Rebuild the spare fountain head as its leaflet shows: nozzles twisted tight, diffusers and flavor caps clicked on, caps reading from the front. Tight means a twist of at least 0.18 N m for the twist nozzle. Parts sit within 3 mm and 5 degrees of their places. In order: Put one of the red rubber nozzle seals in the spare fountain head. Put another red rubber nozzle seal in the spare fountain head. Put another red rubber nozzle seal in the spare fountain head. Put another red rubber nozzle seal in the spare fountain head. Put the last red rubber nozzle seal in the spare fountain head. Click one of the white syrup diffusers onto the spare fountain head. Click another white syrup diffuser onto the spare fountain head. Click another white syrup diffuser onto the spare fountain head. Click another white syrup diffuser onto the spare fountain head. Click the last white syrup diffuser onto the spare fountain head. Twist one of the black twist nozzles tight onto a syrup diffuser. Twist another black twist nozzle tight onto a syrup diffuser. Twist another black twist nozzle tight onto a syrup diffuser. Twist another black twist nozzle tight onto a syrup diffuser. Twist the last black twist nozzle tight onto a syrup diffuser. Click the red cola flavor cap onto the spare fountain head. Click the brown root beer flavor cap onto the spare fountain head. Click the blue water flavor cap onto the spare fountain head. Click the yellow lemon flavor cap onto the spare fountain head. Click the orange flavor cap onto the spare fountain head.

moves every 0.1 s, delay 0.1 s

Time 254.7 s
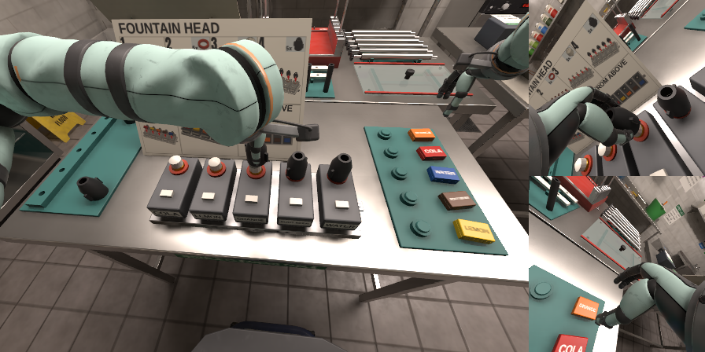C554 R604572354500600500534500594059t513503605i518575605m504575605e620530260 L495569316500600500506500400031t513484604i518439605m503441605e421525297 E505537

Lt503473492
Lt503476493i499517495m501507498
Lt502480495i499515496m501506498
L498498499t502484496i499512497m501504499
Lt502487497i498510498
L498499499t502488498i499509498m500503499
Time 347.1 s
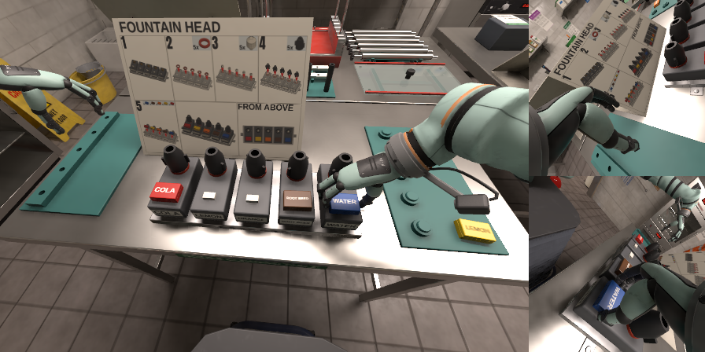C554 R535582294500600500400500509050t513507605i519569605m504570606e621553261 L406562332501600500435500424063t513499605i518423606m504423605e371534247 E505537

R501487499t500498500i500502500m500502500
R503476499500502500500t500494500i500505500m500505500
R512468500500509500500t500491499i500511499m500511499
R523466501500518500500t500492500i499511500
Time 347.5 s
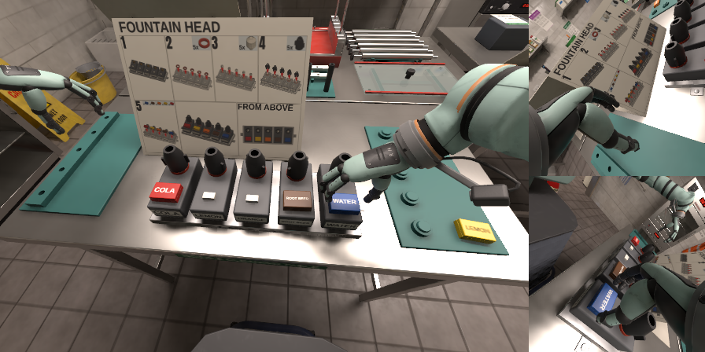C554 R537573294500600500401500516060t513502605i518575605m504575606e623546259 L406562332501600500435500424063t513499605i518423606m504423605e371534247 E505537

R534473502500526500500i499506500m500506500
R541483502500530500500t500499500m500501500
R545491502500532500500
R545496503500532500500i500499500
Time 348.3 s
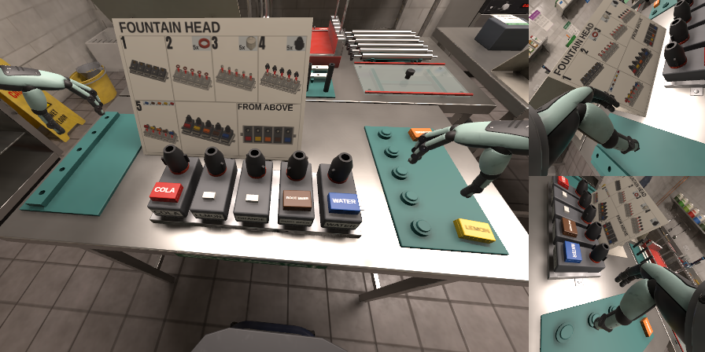C554 R574565298500600500454500589069t513498604i518580605m504580605e631520219 L406562332501600500435500424063t513499605i518423606m504423605e371534247 E505537

R545499503501533499500
R546499503501532499500
R546498503500532500500
R545499502500531500500
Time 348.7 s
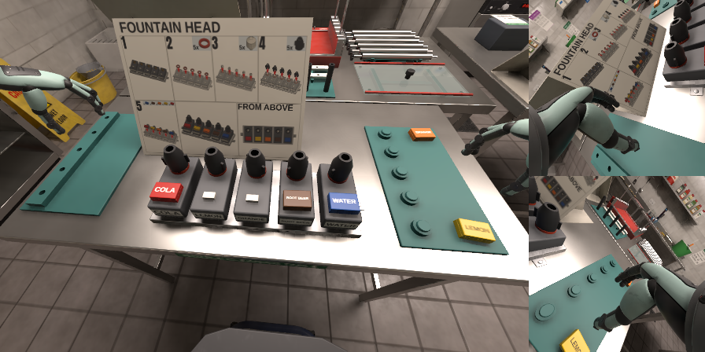C554 R594565300499600500502500600069t513498604i518580605m504580605e626511210 L406562332501600500435500424063t513499605i518423606m504423605e371534247 E505537

R543499502500527499500
R540499502500521499500e501501501
R530499502500512499500e503503502
R520499501
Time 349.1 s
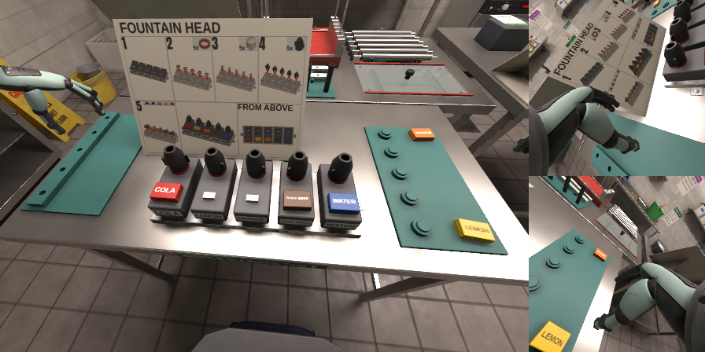C554 R610565302500600500533500594069t513498604i518580605m504580605e625510208 L406562332501600500435500424063t513499605i518423606m504423605e370534247 E505537

R512500500
R507500499
R504498499
R502498499
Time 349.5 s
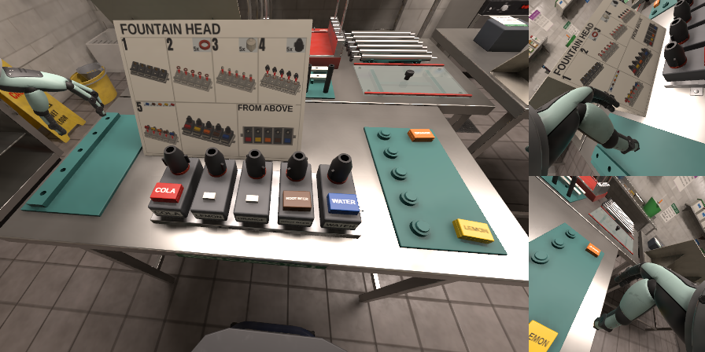C554 R614565302500600500533500594069t513498604i518580605m504580605e625509208 L406562332501600500435500424063t513499605i518423606m504423605e370534247 E505537

R501499499
hold
hold
B498504500
B493515500
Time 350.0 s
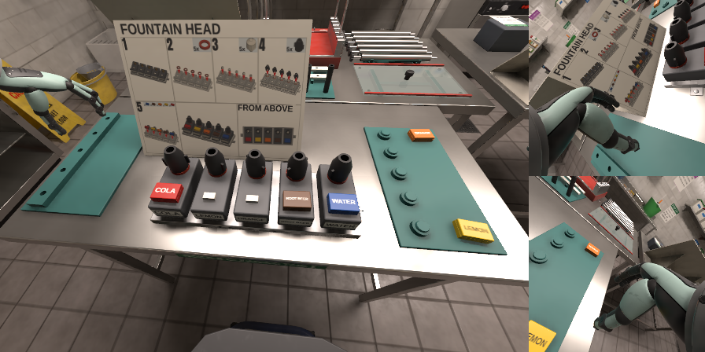C554 R614565302500600500533500594069t513498604i518580605m504580605e624509208 L406562332501600500435500424063t513499605i518423606m504423605e370534247 E505537

R498497498 B487527499
B485532499
B486529499
B492518499
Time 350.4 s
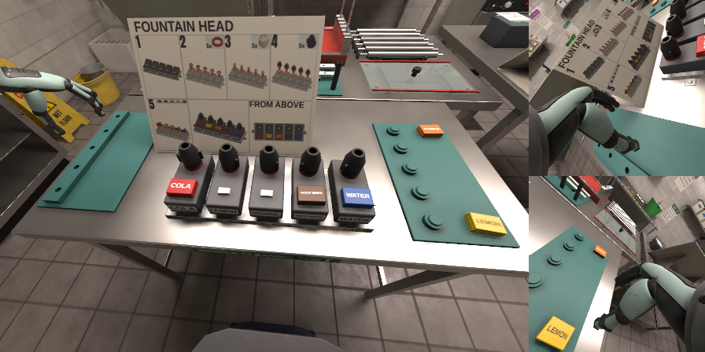C554 R614565302501600500533499594069t513498604i518580605m504580605e624509208 L406562332501600500435501424063t513499605i518423606m504423605e370534247 E505537

L506498501500500501500
hold
hold
hold
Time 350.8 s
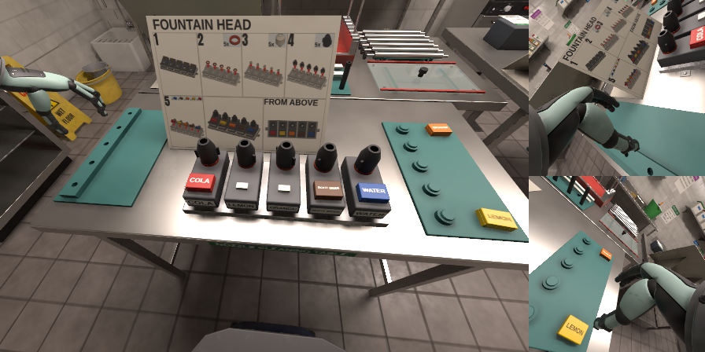C554 R615566302500600500533500594069t513498604i518580605m504580605e625510208 L407562332500600500435500424063t513499605i518423606m504423605e370535247 E505537

hold
hold
hold
hold
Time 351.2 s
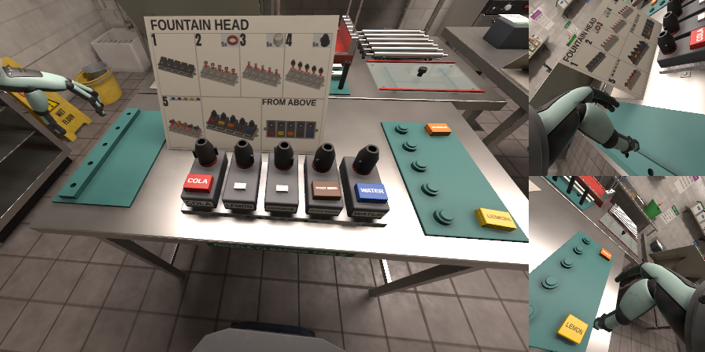C554 R615565302501600500533500594069t513498604i518580605m504580605e626510208 L406562332501600500435500424063t513499605i518423606m504423605e371535248 E505537

hold
hold
E495501
E484501
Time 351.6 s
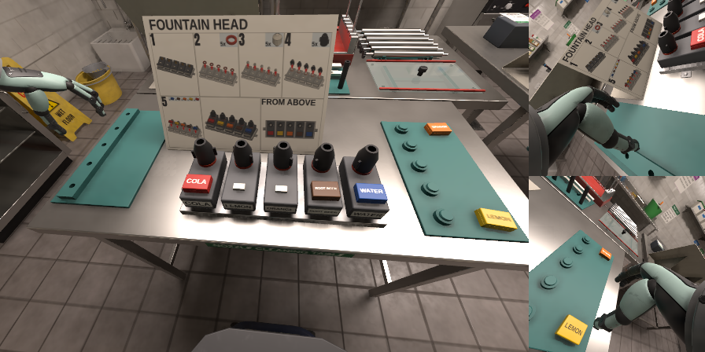C554 R614565302500600500533500594069t513498604i518580605m504580605e625509208 L406562332500600500436500424063t513499605i518423606m504423605e370534247 E505537

E476501
E479501
hold
hold
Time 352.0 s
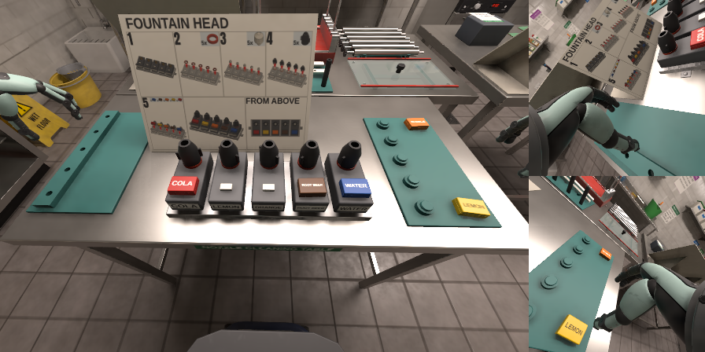C554 R608565311500600500526500597069t513498604i518580605m504580605e626509218 L398562324500600500442500419063t513499605i518423606m504423605e369534237 E500537

hold
hold
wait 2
R501509492500498500500t500503500i500498500m500498500
R501520485500496500500t500509500i500493500m500492500
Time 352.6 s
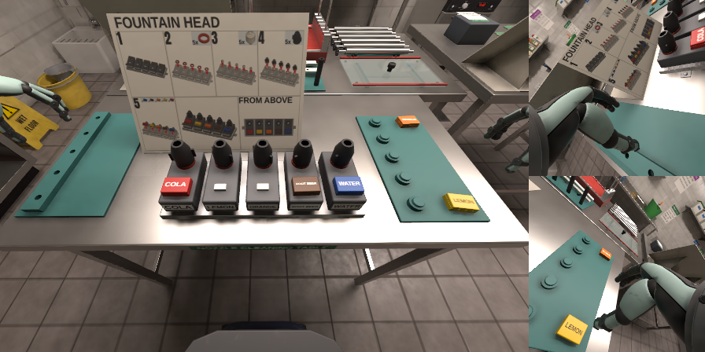C554 R607566312500600500524500597069t513498604i518580605m504580605e626509218 L397562323500600500443500418063t513499605i518423606m504423605e369534235 E500537

R501529480500493500500t500513500i500488500m500488500
R501534478500492500500t500512500i500489500m500488500
R501529483500494500500t500505500i500498500m500499500
R501519489t501519498i500489499m500494499
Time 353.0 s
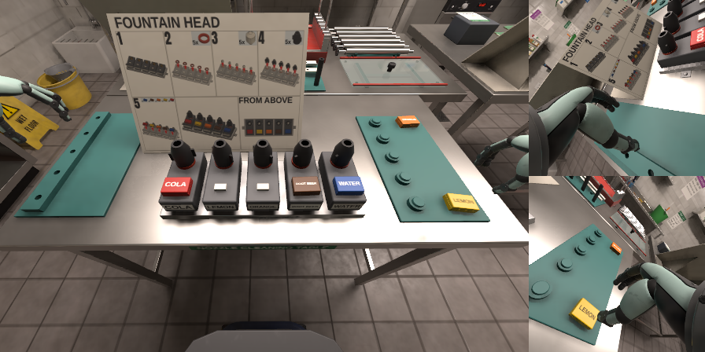C554 R608579304501600500514500599045t513511604i517569605m504568605e624506215 L397562323500600500443500418063t513499605i518423606m504423605e369534236 E500537

R500511494t500499500i500499500m500499500
R500506498t501515498i500488499m500492499
R500503499t500494500i500502500m500499500
R501502499t500495500
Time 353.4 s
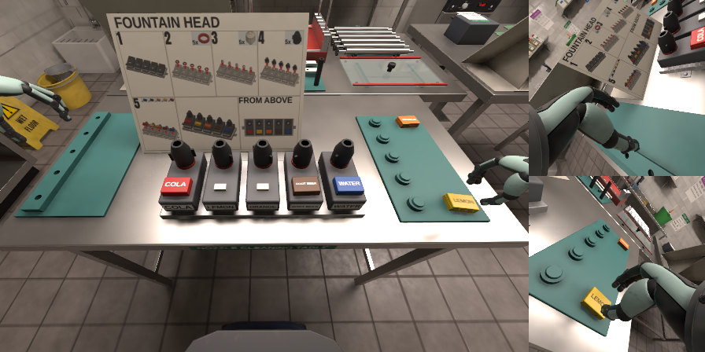C554 R608584302501600500513500599031t513520604i517562605m504565605e624507215 L397562323500600500443500418063t513499605i518423606m504423605e369534236 E500537

hold
hold
hold
hold
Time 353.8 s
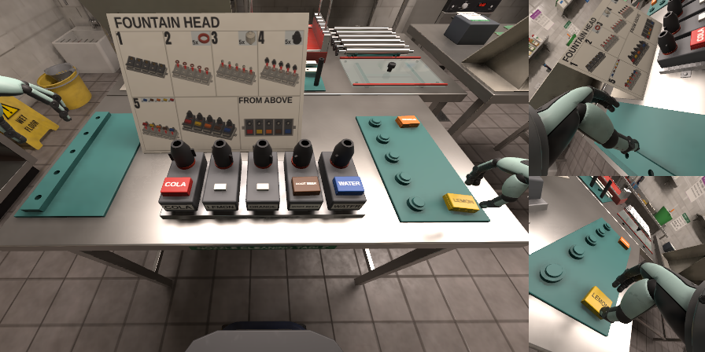C554 R608585302501600500513500599040t513513604i518566605m504566605e624507216 L397562323500600500443500418063t513499605i518423606m504423605e369534236 E500537

R500507499t500496500i500504500m500504500
R499516499
R499517499
R501514499
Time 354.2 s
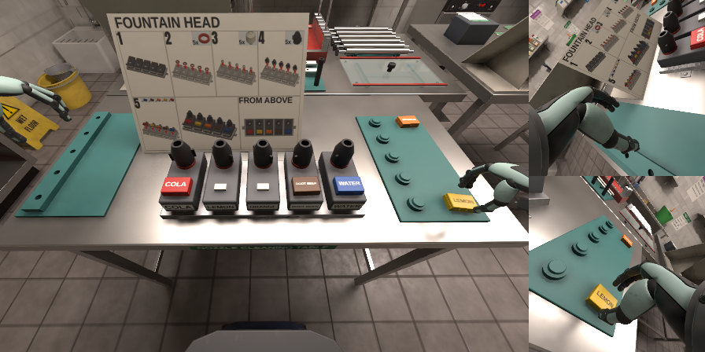C554 R607591302500600500513500599047t513510604i518569605m504569605e626509218 L397562323500600500443500418063t513499605i518423606m504423605e369534236 E500537

R500510499
R500506499
hold
hold
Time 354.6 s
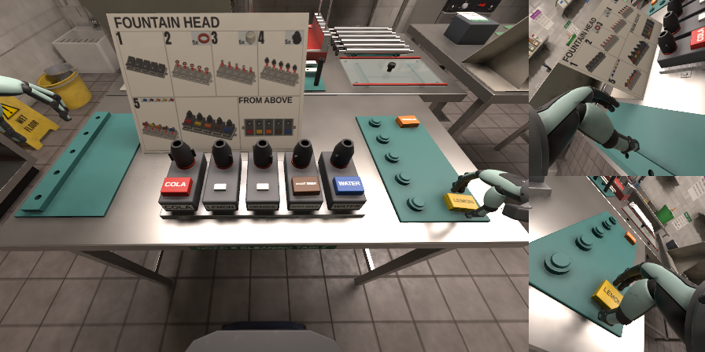C554 R607594302500600500513500599048t513509604i518569605m504569605e627511220 L397562323500600500443500418063t513499605i518423606m504423605e369534236 E500537

hold
R500499499t500507500i500494500m500495500
Rt500512500i500489500m500489500
Rt500512500i500488500m500489500
Rt500504500i500498500m500499500
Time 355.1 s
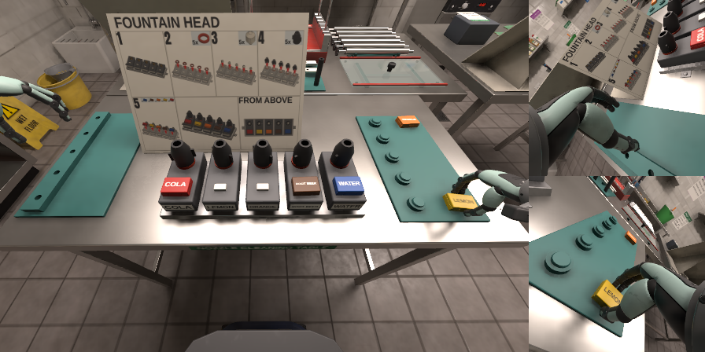C554 R607594302501600500513500599033t513516604i518562605m504562605e627511220 L397562323500600500443500418063t513499605i518423606m504423605e369534236 E500537

Rt501516496i500491498m500497499
Rt503532489i499482494m500492497
Rt505539483i499474491m500487496
R501497499m500487495
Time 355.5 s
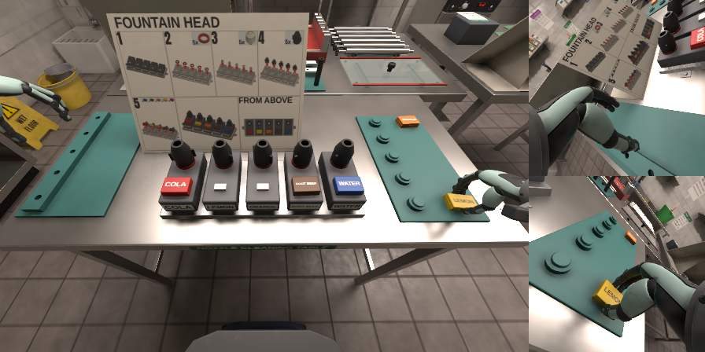C554 R607594302501600500513500599030t513519604i517562605m503562605e627511220 L397562323500600500443500418063t513499605i518423606m504423605e369534236 E500537

R500487499t505538482i500472489m500484495
R499475499
R498460499e492488486
R496450502500499500500e492489485
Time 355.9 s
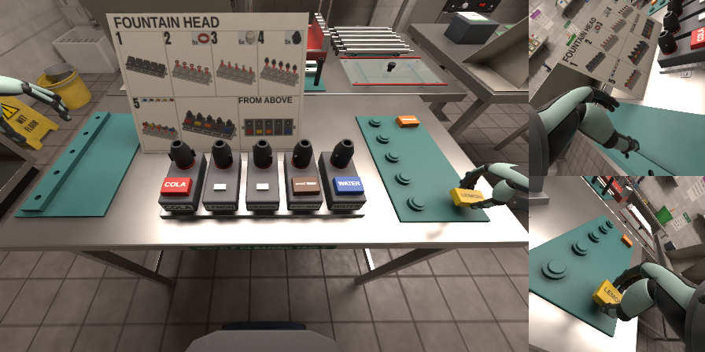C554 R607584302501600500513500599030t513519604i519561605m503561605e624507215 L397562323500600500443500418063t513499605i518423606m504423605e369534235 E500537

R490448507e495494492
R483452512500499501500t504537483i498474491m501486495e501501504
R472465520500498501500t503536484i498475491
R462480525500498500500t503535485i499476492m501487496
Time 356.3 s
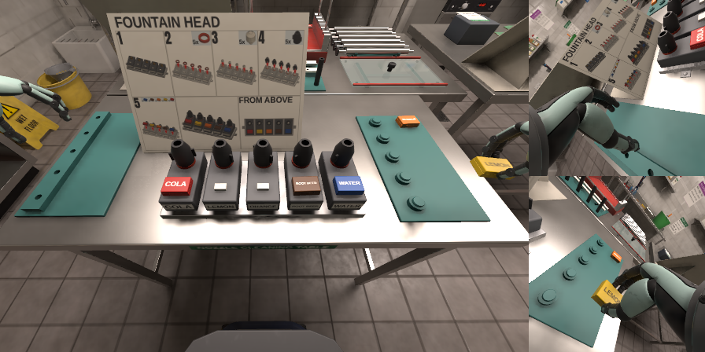C554 R599564308501600500511500599030t513519604i517561605m503561605e625507217 L397562324500600500443500418063t513499605i518423606m504423605e369535236 E500537

R456492525500498500500i500476492
R453497522500499501500e520571570
R451499516501499501500t504534486e505567572
R447499510
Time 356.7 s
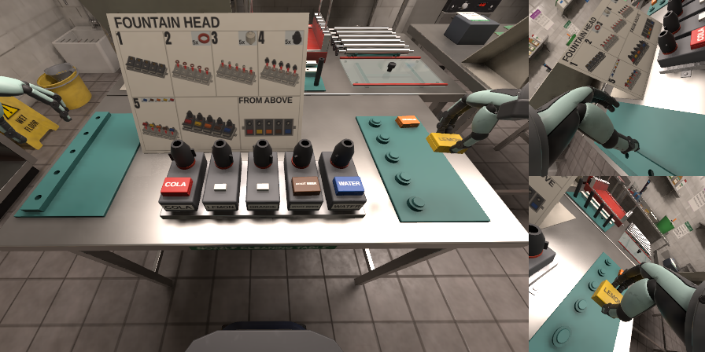C554 R578563317500600499509501600030t512519604i519561605m504562605e631532244 L397562323500600500443500418063t513499605i518423606m504423605e369534235 E500537

R444498504501498499500
R444498499
R445498495500498500500
R446498493500498501500t504533487i498477493m500487496
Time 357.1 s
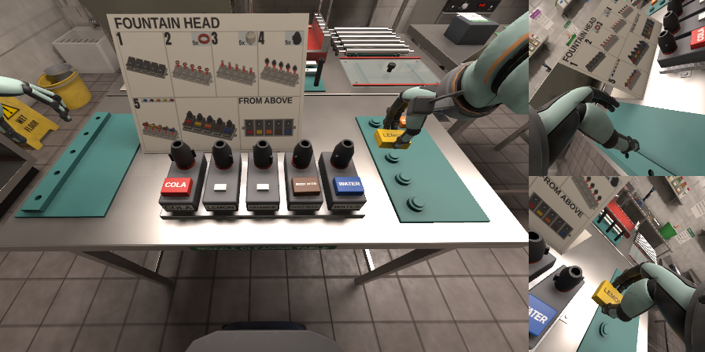C554 R554563318501600500507500600030t512519604i519561605m504562605e620538268 L397562323500600500443500418063t513499605i518423606m504423605e369534235 E500537

R446499490500498501500
R447499489e461493537
R447498488500498501500e457492534
R447498488500498501500t504532488i500478493m500488496e453490530
